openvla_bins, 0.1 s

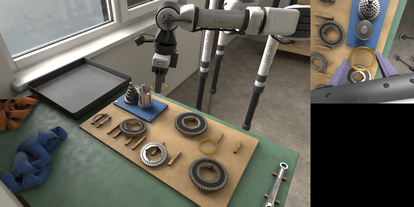R 16 -67 726, -9 77 63, 21 -61 77, 61. Camera 545, -3 -78 -62

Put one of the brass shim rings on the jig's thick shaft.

116 126 136 127 129 126 109
